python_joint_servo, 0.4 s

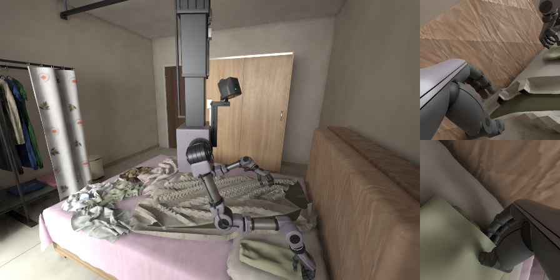R joints 16 6 77 2 -68 9, 539 -327 559, -20 4 -98, 96 -17 -20, 21, tips 14 29 125, 22 65 126, 5 64 126, -12 64 122, -32 65 110. L joints 0 15 119 53 -66 -36, 497 188 723, 30 -31 -90, -63 64 -43, 46, tips 14 -16 124, 23 -77 125, 5 -77 125, -13 -77 122, -34 -78 110. Torso joints 278. Base. Camera 132 -1010 1380, -5 97 -25, 100 5 1
right.servo_j([0.287, 0.104, 1.338, 0.035, -1.190, 0.161])
right.gripper.move(0.021)
right.move_thumb(0.014, 0.029, 0.125)
right.move_index(0.022, 0.065, 0.126)
right.move_middle(0.005, 0.064, 0.126)
right.move_ring(-0.012, 0.064, 0.122)
right.move_little(-0.032, 0.065, 0.110)
left.servo_j([0.006, 0.255, 2.069, 0.926, -1.150, -0.628])
left.gripper.move(0.046)
left.move_thumb(0.014, -0.016, 0.124)
left.move_index(0.023, -0.077, 0.125)
left.move_middle(0.005, -0.077, 0.125)
left.move_ring(-0.013, -0.077, 0.122)
left.move_little(-0.034, -0.078, 0.110)
torso.move(0.278)
base.move(0.000, 0.000, 0.000)

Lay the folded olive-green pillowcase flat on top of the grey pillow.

right.servo_j([0.280, 0.102, 1.344, 0.033, -1.193, 0.162])
right.gripper.move(0.004)
right.move_thumb(0.015, 0.037, 0.124)
right.move_index(0.021, 0.054, 0.125)
right.move_middle(0.005, 0.054, 0.125)
right.move_ring(-0.012, 0.056, 0.122)
right.move_little(-0.030, 0.055, 0.110)
left.servo_j([0.004, 0.257, 2.071, 0.927, -1.150, -0.627])
left.move_thumb(0.015, -0.016, 0.124)
left.move_little(-0.035, -0.078, 0.110)
